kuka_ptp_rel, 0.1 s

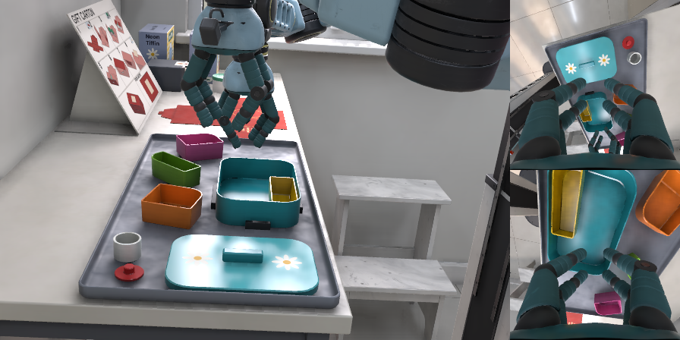R joints 60 28 -72 107 65 -100 60, 410 -57 113, 0 1 -100, 98 22 0, 22, tips 19 -19 130, 19 19 131, -19 19 131, -19 -19 131. L joints 76 50 -68 110 -94 104 42, 445 196 223, -2 0 -100, 96 -26 -2, 24, tips 19 20 131, 19 -20 131, -19 -20 131, -19 20 131. Torso joints 784. Base. Camera 447 908 422, -6 -93 -36, -100 4 6

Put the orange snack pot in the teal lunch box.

R: PTP_REL {A1 0.12, A2 1.06, A3 0.14, A4 0.30, A5 -0.16, A6 0.46, A7 -1.97}
L: PTP_REL {A1 -0.20, A2 -1.55, A3 -0.35, A4 -1.61, A5 -0.41, A6 -0.09, A7 3.79}
L: GRIP(24.5)
